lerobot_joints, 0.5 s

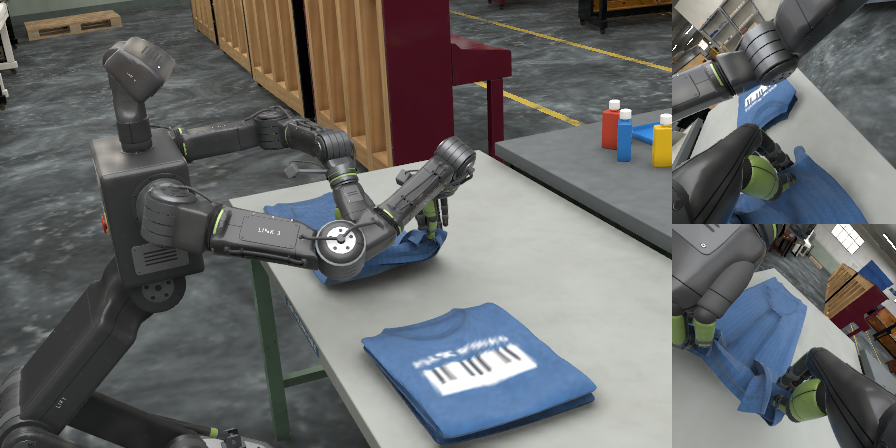R joints 72 29 -42 61 91 -99 -64, 567 -192 899, 1 1 -100, -2 100 1, 1, tips 15 36 125, 23 52 126, 3 52 126, -13 48 122, -27 49 109. L joints 91 -1 -85 84 92 -58 -3, 396 -200 898, 0 0 -100, -5 100 0, 3, tips 15 -33 125, 20 -51 126, 4 -51 125, -13 -48 122, -28 -49 110. Torso joints 305. Base. Camera -88 -1674 1611, 27 88 -39, 94 -33 -9
{"right_j1.pos": 71.9, "right_j2.pos": 29.0, "right_j3.pos": -41.6, "right_j4.pos": 60.7, "right_j5.pos": 90.5, "right_j6.pos": -99.1, "right_j7.pos": -63.7, "right_grip.pos": 1, "right_thumb_x.pos": 15.4, "right_thumb_y.pos": 36.0, "right_thumb_z.pos": 124.9, "right_index_x.pos": 22.6, "right_index_y.pos": 51.7, "right_index_z.pos": 126.1, "right_middle_x.pos": 3.3, "right_middle_y.pos": 51.7, "right_middle_z.pos": 126.1, "right_ring_x.pos": -13.1, "right_ring_y.pos": 47.9, "right_ring_z.pos": 122.2, "right_little_x.pos": -27.1, "right_little_y.pos": 49.1, "right_little_z.pos": 109.4, "left_j1.pos": 90.9, "left_j2.pos": -0.7, "left_j3.pos": -85.1, "left_j4.pos": 84.1, "left_j5.pos": 92.0, "left_j6.pos": -58.0, "left_j7.pos": -2.7, "left_grip.pos": 3, "left_thumb_x.pos": 14.5, "left_thumb_y.pos": -33.0, "left_thumb_z.pos": 124.9, "left_index_x.pos": 20.4, "left_index_y.pos": -50.7, "left_index_z.pos": 125.7, "left_middle_x.pos": 4.0, "left_middle_y.pos": -50.7, "left_middle_z.pos": 125.2, "left_ring_x.pos": -13.2, "left_ring_y.pos": -48.3, "left_ring_z.pos": 121.9, "left_little_x.pos": -28.0, "left_little_y.pos": -49.3, "left_little_z.pos": 109.6, "t1.pos": 304.7, "forward.pos": 0.0, "left.pos": 0.0, "turn_left.pos": 0.0}

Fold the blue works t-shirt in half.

{"right_j1.pos": 76.8, "right_j2.pos": 20.6, "right_j3.pos": -42.8, "right_j4.pos": 62.0, "right_j5.pos": 88.9, "right_j6.pos": -98.4, "right_j7.pos": -53.5, "right_grip.pos": 0, "right_thumb_x.pos": 19.7, "right_thumb_y.pos": 71.9, "right_thumb_z.pos": 107.2, "right_index_x.pos": 18.4, "right_index_y.pos": 30.6, "right_index_z.pos": 116.1, "right_middle_x.pos": 4.7, "right_middle_y.pos": 41.2, "right_middle_z.pos": 120.6, "right_ring_x.pos": -12.8, "right_ring_y.pos": 47.7, "right_ring_z.pos": 121.8, "right_little_x.pos": -27.5, "right_little_y.pos": 49.9, "right_little_z.pos": 109.4, "left_j1.pos": 93.8, "left_j2.pos": 13.4, "left_j3.pos": -80.3, "left_j4.pos": 97.0, "left_j5.pos": 96.9, "left_j6.pos": -63.0, "left_j7.pos": -3.1, "left_grip.pos": 0, "left_thumb_x.pos": 19.7, "left_thumb_y.pos": -70.1, "left_thumb_z.pos": 107.4, "left_index_x.pos": 19.1, "left_index_y.pos": -29.5, "left_index_z.pos": 115.7, "left_middle_x.pos": 4.8, "left_middle_y.pos": -41.0, "left_middle_z.pos": 119.9, "left_ring_x.pos": -12.9, "left_ring_y.pos": -46.9, "left_ring_z.pos": 121.3, "left_little_x.pos": -28.0, "left_little_y.pos": -49.3, "left_little_z.pos": 109.6, "t1.pos": 308.3, "forward.pos": -0.1, "left.pos": 0.0, "turn_left.pos": 0.0}
